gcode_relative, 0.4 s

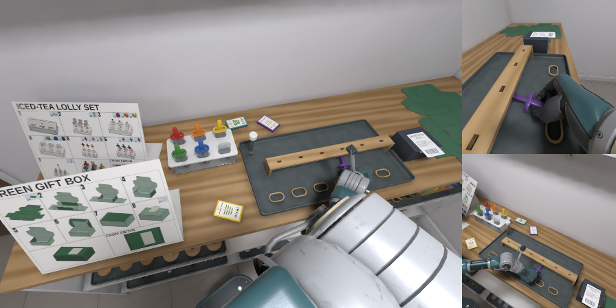R 192 -649 904, 51 -32 -80, -52 -85 0, 4, tips 15 33 124, 15 60 126, 7 44 67, -10 40 59, -21 40 54. Base. Head -34 54. Camera 110 -46 1590, 48 -33 -81, -57 -82 0

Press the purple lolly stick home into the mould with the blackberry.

G91 G1 X-0.9 Y0.4 Z12.1 A2.9 B4.9 C0.1 S0.0
M100 (middle) 0.1 0.1 -3.2
M100 (ring) 0.1 0.8 -1.7
M100 (little) -1.3 1.9 -3.0
